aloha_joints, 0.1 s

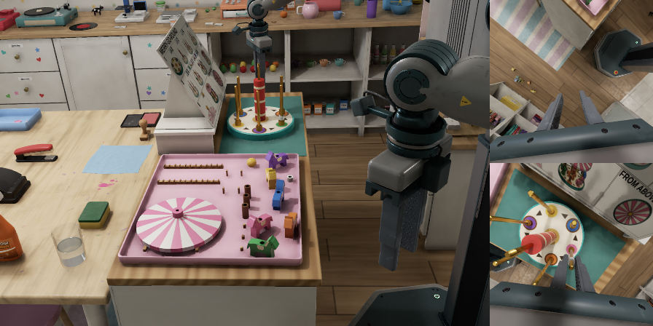R joints 59 85 -84 80 -89 65 -19, 438 -720 904, 0 0 -100, 25 -97 0, 17. L joints 36 86 -30 129 91 -96 170, 396 472 1095, 0 0 -100, -78 -63 0, 42. Torso joints 823. Base. Camera 647 1000 1570, -7 -86 -50, -99 11 -5
[0.621, 1.508, -0.532, 2.246, 1.585, -1.670, 2.959, 0.33, 1.033, 1.477, -1.465, 1.404, -1.546, 1.138, -0.330, 0.13, 0.823, 0.000, 0.000, 0.000]

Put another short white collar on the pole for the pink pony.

[0.621, 1.509, -0.532, 2.247, 1.585, -1.670, 2.959, 0.33, 0.956, 1.422, -1.498, 1.337, -1.531, 1.026, -0.350, 0.00, 0.823, 0.000, 0.000, 0.000]
